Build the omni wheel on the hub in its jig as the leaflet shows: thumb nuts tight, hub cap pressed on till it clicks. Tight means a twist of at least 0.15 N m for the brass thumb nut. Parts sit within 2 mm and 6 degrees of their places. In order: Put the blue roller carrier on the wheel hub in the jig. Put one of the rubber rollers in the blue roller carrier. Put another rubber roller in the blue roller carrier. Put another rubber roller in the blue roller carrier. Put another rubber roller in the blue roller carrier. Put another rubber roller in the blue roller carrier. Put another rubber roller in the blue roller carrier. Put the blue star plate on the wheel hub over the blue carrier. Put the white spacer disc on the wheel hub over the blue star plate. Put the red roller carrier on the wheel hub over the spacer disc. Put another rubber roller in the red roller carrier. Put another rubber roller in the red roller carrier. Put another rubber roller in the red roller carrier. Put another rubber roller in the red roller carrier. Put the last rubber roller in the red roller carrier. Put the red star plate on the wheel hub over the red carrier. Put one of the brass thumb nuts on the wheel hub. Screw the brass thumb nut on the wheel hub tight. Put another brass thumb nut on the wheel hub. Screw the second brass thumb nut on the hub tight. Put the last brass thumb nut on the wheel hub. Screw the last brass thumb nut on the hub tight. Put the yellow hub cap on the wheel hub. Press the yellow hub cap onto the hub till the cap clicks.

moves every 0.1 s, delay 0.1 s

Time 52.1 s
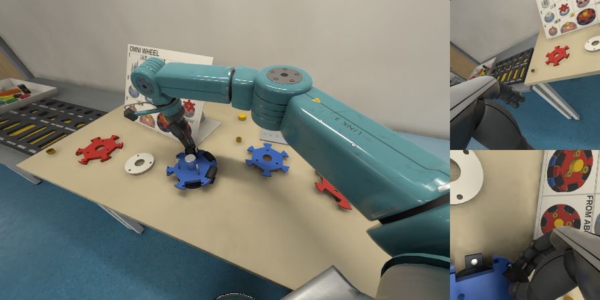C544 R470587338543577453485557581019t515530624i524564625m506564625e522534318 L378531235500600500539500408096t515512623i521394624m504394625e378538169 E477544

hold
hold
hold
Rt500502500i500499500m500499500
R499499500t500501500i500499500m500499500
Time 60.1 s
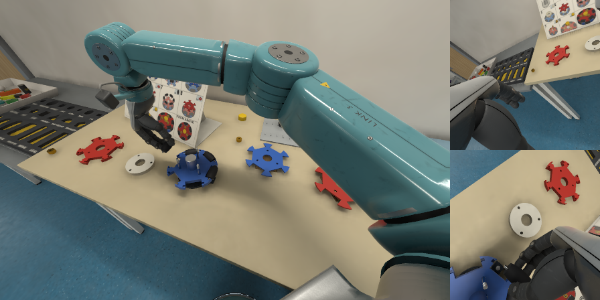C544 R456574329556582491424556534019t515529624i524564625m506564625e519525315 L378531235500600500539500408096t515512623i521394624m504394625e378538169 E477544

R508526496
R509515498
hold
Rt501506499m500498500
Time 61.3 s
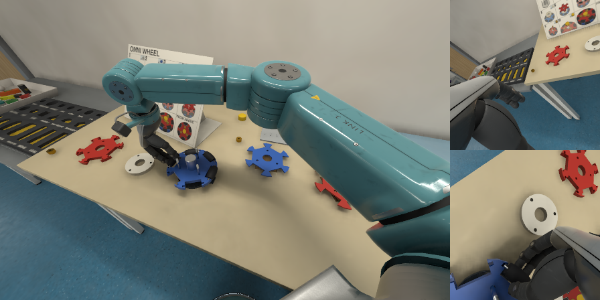C544 R458585328557581490425557534019t515530625i524564625m507564626e520532317 L378531235500600500539500408096t515512623i521394624m504394625e378538169 E477544

R500502500494500502500
R500503502489500504500
R501505503491500503500
R501505502
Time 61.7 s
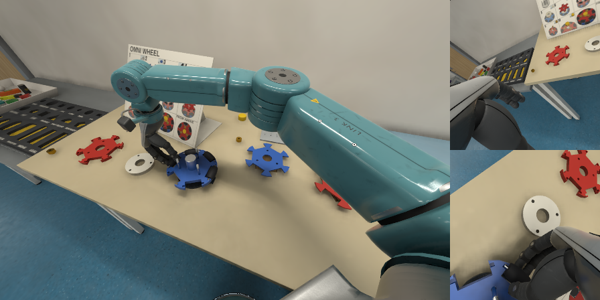C544 R458586328555582482423557529019t515530625i524564625m507564626e521534318 L378531235500600500539500408096t515512623i521394624m504394625e378538169 E477544

R500504500
hold
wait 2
Rt501503500i499498500m500498500
R499499500t499500500i500499500m500499500
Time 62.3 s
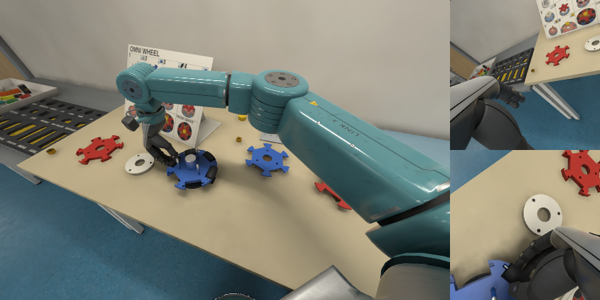C544 R458587328554582481423558528019t515530625i524564626m507564626e521535318 L378531235500600500539500408096t515512623i521394624m504394625e378538169 E477544

Rt500499500i500501500m500501500
R499498500t500499500i500502500m500502500
R497494501t500498500i500503500m500503500
R494490502t500497500i500503500m500503500e492492495
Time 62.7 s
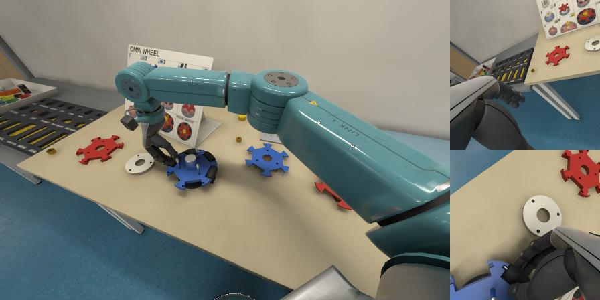C544 R458587328554582481423558528022t515528625i524565626m507565626e521535318 L378531235500600500539500408096t515512623i521394624m504394625e378538169 E477544

R491487504t500496500i500504500m500505500e488490492
R490482504m500503499
R494472506500500501500
R504465507501500503500
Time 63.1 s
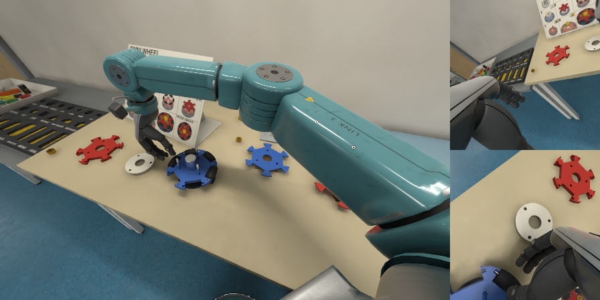C544 R454580329554582481423558528030t515524625i524570626m507570625e517532315 L378531235500600500539500408096t515512623i521394624m504394625e378538169 E477544

R528471510501499504500
R551483514502499505500e563492527
R563494520502499506500e575497526
R564498523502499507500e575502518
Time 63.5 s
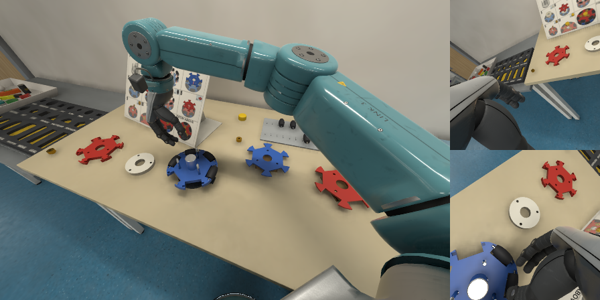C544 R468570334549586484419552528031t515524625i524570626m507570625e529526320 L378531235500600500539500408096t515512623i521394624m504394625e378538168 E477544

R562502528502499507500e570507510
R560505533502500507500e563510504
R558507536502499508500e559513499
R558508536502499508500e554513495
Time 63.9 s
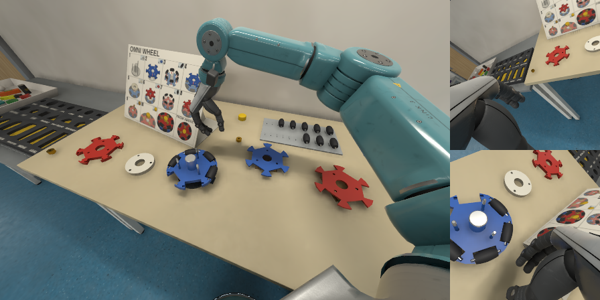C544 R490571345541590487414543529031t515524625i524570626m507570625e558529325 L378531235500600500539500408096t515512623i521394624m504394625e378538169 E477544

R558508536502499508500
R558508535502499508500
R558508536502499507500
R557507536502499507500
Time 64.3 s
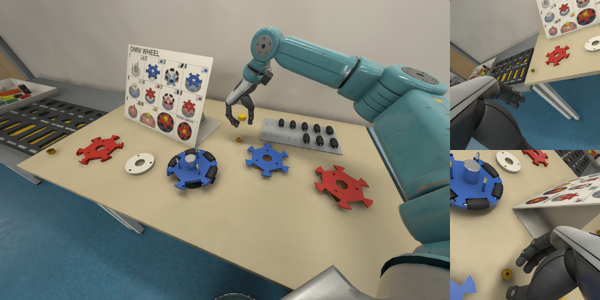C544 R516575362528595491409530529031t515524625i524570626m507570625e580535322 L378531235500600500539500408096t515512623i521394624m504394625e378538169 E477544

R557507535503499507500e526507489
R557508535503499507500e519505492
R555507534502499506500e510505495
R551507532502499505500e502504499
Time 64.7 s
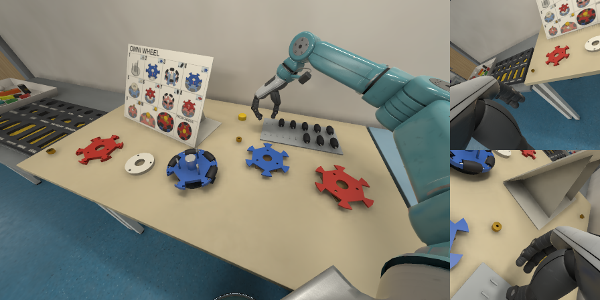C544 R539578377518598494406519528031t515524625i524570626m507570625e591538318 L378531235500600500539500408096t515512623i521394624m504394625e378538169 E477544

R542506526502500503500
R532505520501500502500
R517503511
hold
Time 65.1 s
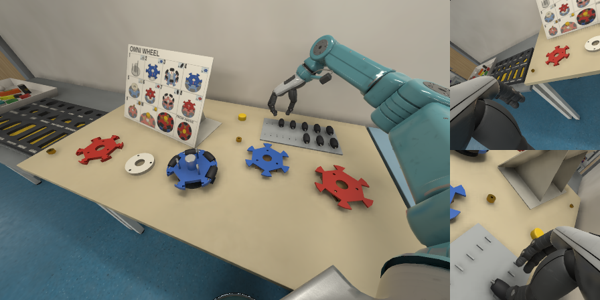C544 R555580387513599495405513528031t515524625i524570626m507570625e590540318 L378531235500600500539500408096t515512623i521394624m504394625e378538169 E477544

R501500500
hold
hold
hold
R501509500
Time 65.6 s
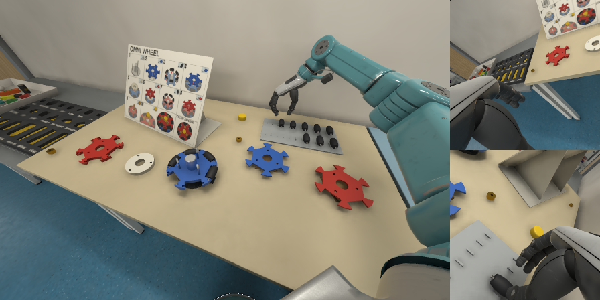C544 R556580388513599496405514528031t515524625i524570626m507570625e589540319 L378531235500600500539500408096t515512623i521394624m504394625e378538169 E477544

R502519500501499500500
R503523500
R503520500
R502516499
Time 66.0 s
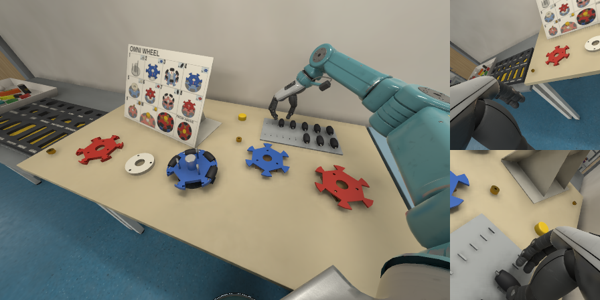C544 R557586388513599497405514527031t515524625i524570626m507570625e590542318 L378531235500600500539500408096t515512623i521394624m504394625e378538169 E477544

R501513499
R501507500
hold
R500500500
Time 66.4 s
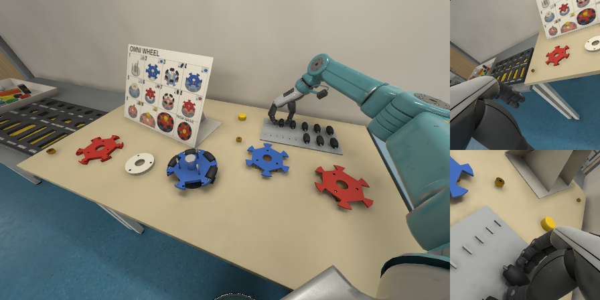C544 R557592388513599497405514527031t515524625i524570626m507570625e591545317 L378531235500600500539500408096t515512623i521394624m504394625e378538169 E477544

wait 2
Rt500508499i500493499m500495500
hold
Ri500494500m500495500
Rt500499500i500498500m500495500
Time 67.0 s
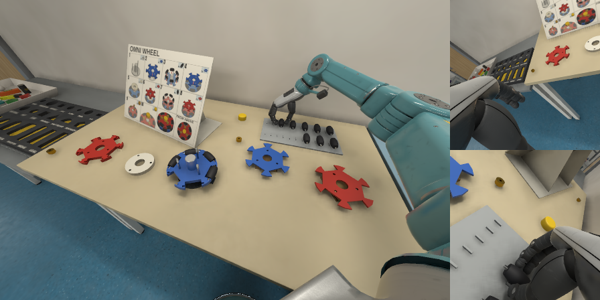C544 R557592388513599497405514527022t515529624i524565625m507566625e591545318 L378531235500600500539500408096t515512623i521394624m504394625e378538169 E477544

Rt501500500i499500500m499500500
Rt501505499i499498499m500499499
R499494500
R497484500m500498500
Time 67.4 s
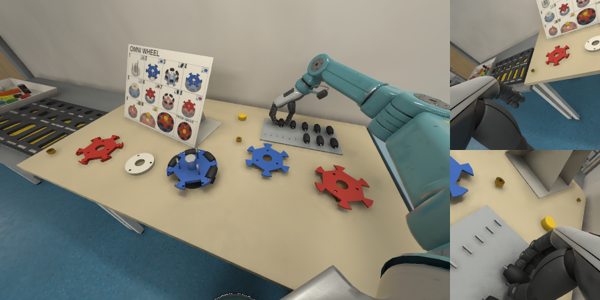C544 R557592388513599497405514527021t515528625i524564625m506565625e591545317 L378531235500600500539500408096t515512623i521394624m504394625e378538169 E477544

R491474497500499499500m500498500
R481468490500496498500t500504499
R471472481500494497500m500498499e502486499
R464482473500492496500
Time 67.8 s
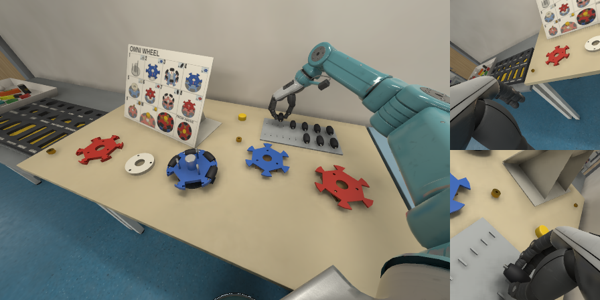C544 R553582386515599497404515525020t515529624i524565625m506564625e591541318 L378531235500600500539500408096t515512623i521394624m504394625e378538169 E477544

R460490468500491495500
R459493466500490495500
R458493466500489495500
R458493466500489495500e491494504
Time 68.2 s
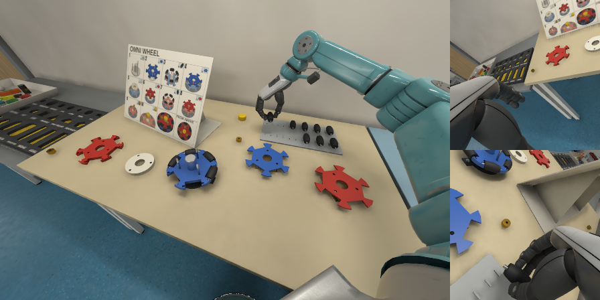C544 R538577373522598500403522513020t515529624i524565625m506564625e591539317 L378531235500600500539500408096t515512623i521394624m504394625e378538169 E477544

R458493466500488495500e485492507
R459494466501488495500e482492508
R458493466501488495500
R458494466502487494500
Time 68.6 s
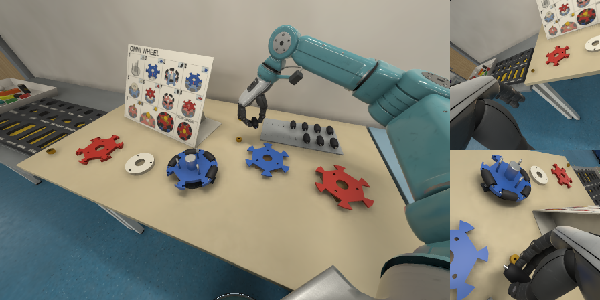C544 R521574359529596506404529497020t515529624i524565625m506564625e586536320 L378531235500600500539500408096t515512623i521394624m504394625e378538169 E477544

R458493466502487494500
R459493466502487494500
R459494466502487495500e465488507
R458494466503487495500
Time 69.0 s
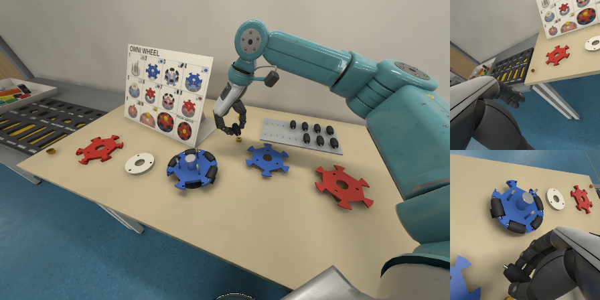C544 R504571345536592515409538481020t515529624i524565625m506564625e573533324 L378531235500600500539500408096t515512623i521394624m504394625e378538169 E477544

R459495465503487495500
R459496465503488495500
R460498465504488496500
R459500464504488496500e455490495
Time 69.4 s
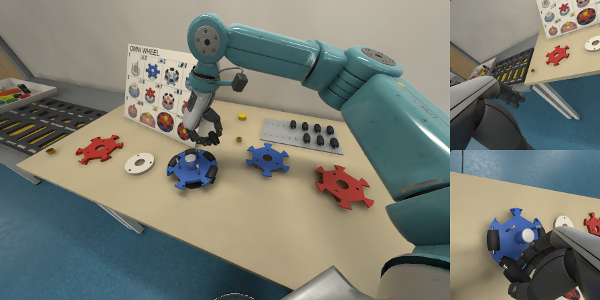C544 R487568331539589526418546467020t515529624i524565625m506564625e556528325 L378531235500600500539500408096t515512623i521394624m504394625e378538169 E477544

R459500464504489497500e454490492
R460500464503490497500e453491489
R460502465503490497500t499504499
R460503466503491497500
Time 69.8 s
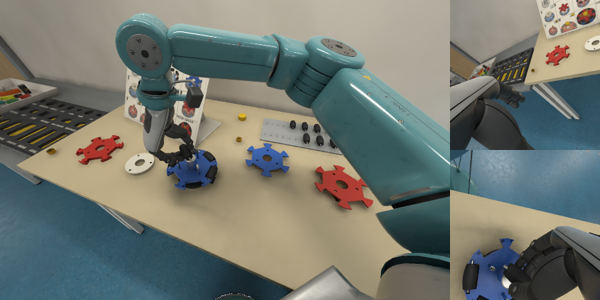C544 R470568317538585537426552457020t515529624i524565625m506564625e537524322 L378531235500600500539500408096t515512623i521394624m504394625e378538169 E477544

R470512475503493498500
R488527493502495499500
R502534508501496500500
R509530512
